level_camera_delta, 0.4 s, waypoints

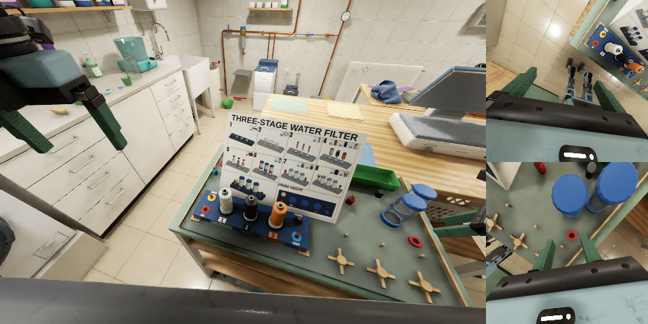R 525 413 180, -17 95 25, 84 1 54, 48. L -262 162 206, 0 100 0, 100 0 6, 110. Base. Head 3 45. Camera 1394, 0 71 71, 100 0 0

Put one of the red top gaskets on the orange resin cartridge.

R505603498496509496500 L500500500 B500500500
